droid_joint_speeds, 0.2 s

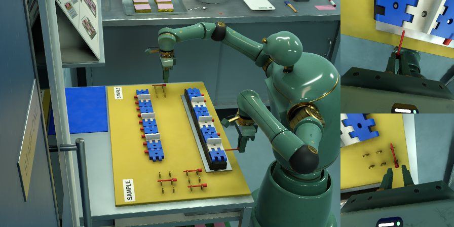R joints 132 33 -106 69 -109 114 -9, 655 -248 62, 0 1 -100, 11 -99 -1, 25. L joints 141 71 -95 136 -109 124 30, 389 279 62, 0 1 -100, 10 -99 -1, 10. Torso joints 133. Base. Camera 754 1572 1083, -6 -83 -56, -100 5 4

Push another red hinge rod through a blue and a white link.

[0.00, 0.00, 0.00, 0.00, 0.00, 0.00, 0.00, 0.77, -0.02, -0.02, -0.01, -0.05, -0.03, -0.02, -0.01, 1.00, 0.000, 0.000, 0.000, 0.00]
